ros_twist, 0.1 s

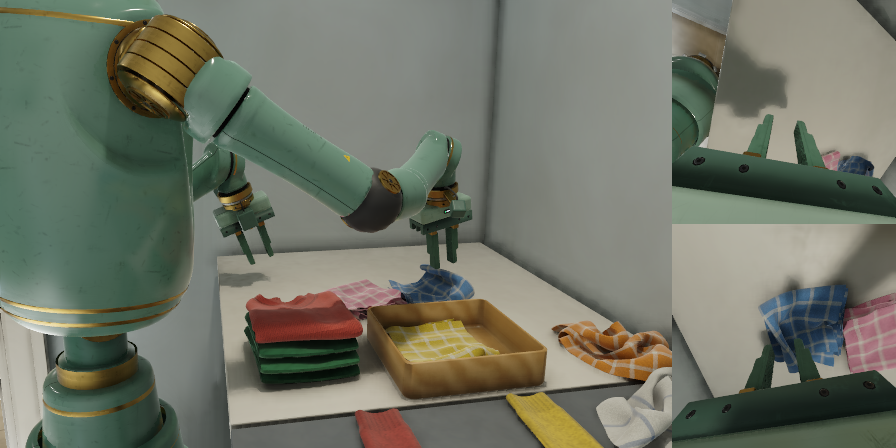R 603 -194 880, 18 4 -98, -97 19 -17, 29. L 360 92 862, 35 -2 -94, 89 -30 34, 30. Base. Camera -233 -977 1222, 58 78 -24, 81 -59 1

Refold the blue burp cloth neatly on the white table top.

right_twist: {linear: {x: -0.118, y: -0.080, z: 0.062}, angular: {x: 0.19, y: 0.05, z: -0.11}}
right_gripper: {position: 0.037}
left_twist: {linear: {x: 0.000, y: 0.000, z: 0.000}, angular: {x: 0.00, y: 0.00, z: 0.00}}
left_gripper: {position: 0.030}
cmd_vel: {linear: {x: 0.000, y: 0.000}, angular: {z: 0.00}}
